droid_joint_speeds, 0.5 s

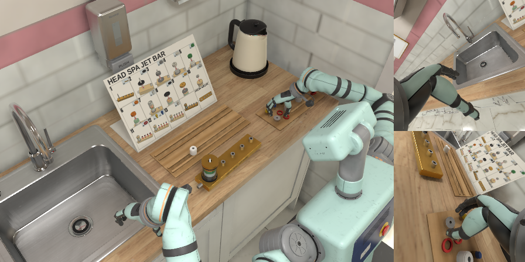R joints 42 78 -14 116 109 -84 30, 498 -283 45, -1 1 -100, 80 60 0, 42, tips 13 12 104, 20 66 105, 5 67 105. L joints 133 125 -77 114 136 -125 83, 355 477 273, 1 1 -100, -91 -42 -1, 81, tips 13 10 103, 18 -89 104, 3 -90 105. Torso joints 178. Base. Camera -88 690 1118, 50 -46 -73, -68 -73 -1

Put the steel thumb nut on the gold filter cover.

[-0.02, 0.00, 0.01, 0.00, 0.00, 0.01, -0.01, 0.49, 0.000, 0.000, 0.000, 0.000, 0.000, 0.000, 0.000, 0.000, 0.000, 0.00, 0.00, 0.00, 0.00, 0.00, 0.00, 0.00, 0.00, 0.000, 0.000, 0.000, 0.000, 0.000, 0.000, 0.000, 0.000, 0.000, 0.000, 0.000, 0.000, 0.000]
